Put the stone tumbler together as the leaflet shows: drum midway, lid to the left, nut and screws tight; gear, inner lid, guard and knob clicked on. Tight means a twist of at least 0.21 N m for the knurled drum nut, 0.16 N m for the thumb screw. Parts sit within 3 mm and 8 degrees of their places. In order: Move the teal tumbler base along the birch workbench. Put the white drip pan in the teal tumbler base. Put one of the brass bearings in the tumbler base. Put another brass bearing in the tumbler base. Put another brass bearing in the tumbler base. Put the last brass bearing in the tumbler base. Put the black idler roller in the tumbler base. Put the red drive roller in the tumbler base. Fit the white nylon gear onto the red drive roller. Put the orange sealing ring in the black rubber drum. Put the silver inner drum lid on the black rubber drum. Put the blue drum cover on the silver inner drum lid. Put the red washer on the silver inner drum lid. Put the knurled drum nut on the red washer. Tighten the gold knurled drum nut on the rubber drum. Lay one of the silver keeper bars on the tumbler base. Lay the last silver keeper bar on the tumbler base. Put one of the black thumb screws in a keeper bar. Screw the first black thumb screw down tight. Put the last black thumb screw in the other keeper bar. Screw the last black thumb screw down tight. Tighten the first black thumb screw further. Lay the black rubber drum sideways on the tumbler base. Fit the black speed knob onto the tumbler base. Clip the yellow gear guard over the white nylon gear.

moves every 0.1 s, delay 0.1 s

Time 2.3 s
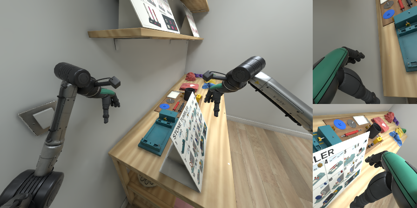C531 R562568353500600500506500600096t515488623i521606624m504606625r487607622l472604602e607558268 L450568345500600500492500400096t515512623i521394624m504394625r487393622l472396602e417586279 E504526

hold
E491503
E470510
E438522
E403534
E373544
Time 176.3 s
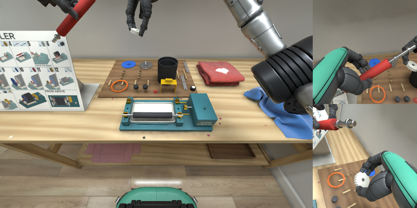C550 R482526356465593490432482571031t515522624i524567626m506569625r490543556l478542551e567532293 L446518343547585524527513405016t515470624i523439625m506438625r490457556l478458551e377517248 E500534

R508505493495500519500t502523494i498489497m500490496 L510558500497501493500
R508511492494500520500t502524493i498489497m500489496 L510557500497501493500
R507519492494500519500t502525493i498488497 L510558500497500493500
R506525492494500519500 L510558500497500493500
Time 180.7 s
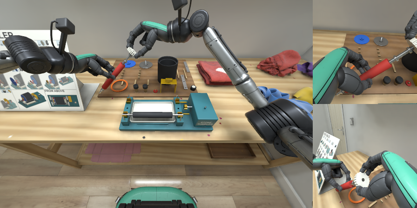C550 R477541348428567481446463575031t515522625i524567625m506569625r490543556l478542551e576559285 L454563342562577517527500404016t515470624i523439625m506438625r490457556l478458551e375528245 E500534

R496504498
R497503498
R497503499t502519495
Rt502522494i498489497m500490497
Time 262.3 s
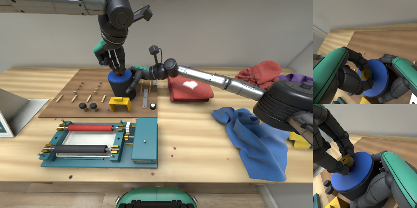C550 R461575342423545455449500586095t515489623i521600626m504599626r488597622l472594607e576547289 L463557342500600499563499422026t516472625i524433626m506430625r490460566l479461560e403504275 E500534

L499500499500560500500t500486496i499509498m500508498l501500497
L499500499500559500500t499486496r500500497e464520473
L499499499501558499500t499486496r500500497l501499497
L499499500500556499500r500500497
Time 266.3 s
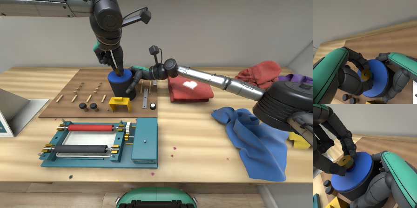C550 R461575342423545455449500586095t515489623i521600626m504599626r488597622l472594607e576547289 L463557342500600499549499413026t515473624i524433626m506432625r490460566l479461560e402504274 E500534

L499499500500559499500t500484496i499506498m500508498l501500497e467521475
L500499500500558499500t500485496r500500497
L500499500501555499500r500500497l501499498
L500499500501554499500l500500498
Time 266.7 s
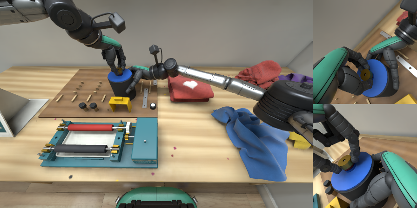C550 R462575342423545455449500586095t515489623i521600626m504599626r488597622l472594607e576547289 L463557342499600499461499408023t516472624i523434625m506433625r490460563l479461556e387514264 E500534

L500499501500553499500r500500497l500500498
L500499501500554499500t499485496r500499497l500500498
L501499501500556498500
L501499500499558498500i500504499m500506498r500499497l500499498
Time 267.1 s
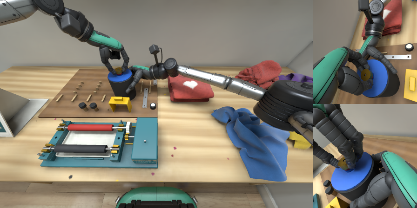C550 R462575342423545455449500586095t515489623i521600626m504599626r488597622l472594607e576547289 L462557342499600500409499458023t516472624i523434625m506434625r490460559l479460554e390520269 E500534

L501499500499553499500e533506532
L502499500500543499500
Lt499492498i500502500m500503499
L502499499499497500500t500501500i499500500m500501500r500500501l500500501
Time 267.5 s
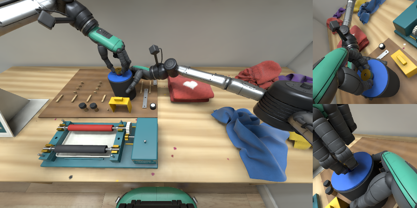C550 R462575342423545455449500586095t515489623i521600626m504598626r488597622l472594607e576547289 L462557342501600500403500523023t516472625i524435625m506434625r490459557l478459552e400523279 E500534

L501499499499472500500i500499500m500499500e480496483
L500500499500453500500t500501500i500498500m500498500
L500500499500445500500i500497500m500497500
L501499499500444500500t501501500i500497500m500496500e477489473
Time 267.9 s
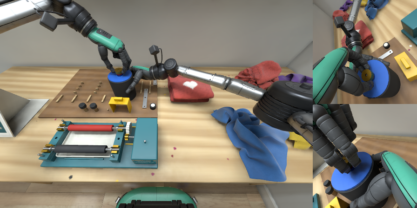C550 R461575342423545455449500586095t515489623i521600626m504598626r488597622l472594607e576547289 L462557342500600500401500490027t515475625i524433625m506433625r490459558l478459553e394521273 E500534

L501499499500445500500t500505499i500496500m500496500r500500502l500500502
L501499499500446499500r500500504l500500503
L500499499501447499500l501501505e500482493
L500499500501445500500t499500500
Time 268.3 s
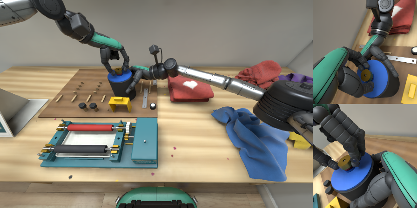C550 R461575342423545455449500586095t515489623i521600626m504598626r488597622l472594607e576547289 L463557342500600499435499424035t516479624i524429625m506428625r490459560l478459555e387517264 E500534

L500499500500443501500r500500502l501501503
L500500500500442501500r500500502
L500499501500441501500i500499501r500500502e536478526
L500499501500440501500r500500502l500500501
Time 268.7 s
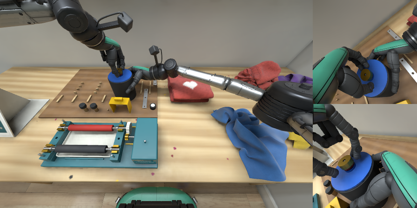C550 R461575342423545455449500586095t515489623i521600626m504598626r488597622l472594607e576547289 L463557342501600499506499400036t515479624i524429625m506428625r490459563l479461559e392510268 E500534

L500498500500440501500t500498500i500501500m500503500r500500502e548483529
L500499499500450502500t500495501i500506500m500505500
L500499499500463502500t500496500i500506500m500505500
L499500499499489501500t500495500i500506500m500505500
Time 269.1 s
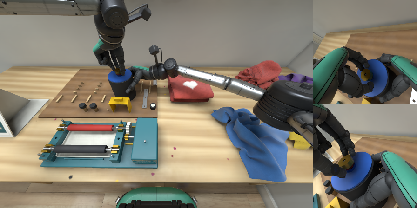C550 R461575342423545455449500586095t515489623i521600626m504598626r488597622l472594607e576547289 L463557342501600500575499434032t515477624i524430626m506431626r490459566l479461560e409503278 E500534

L500499499499514501500t500495500i500506500m500500499
L499500499500537500500i500501499m500500499e472503484
L500500499500551500500t500497499i499503499m500503499
L499500499500558500500t500493497i499506498m500507498r500500498l500500498e456512471
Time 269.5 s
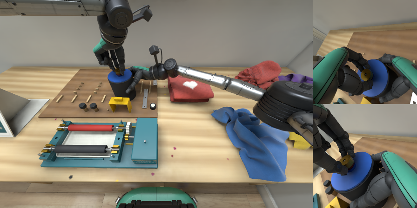C550 R461575342423545455449500586095t515489623i521600626m504598626r488597622l472594607e576547289 L463557342500600499561499421025t515473625i524434626m506432625r490459566l479461560e402505275 E500534

L499500500500560500500t500488496i499509498m500509498r500500497
L500499499500559499500t500486496r500500497l501500497
Rt497539500i500472503m500478499r501492501 L500499499500558499500r500500497
L500499499501556499500r500500497l501499497e484519487
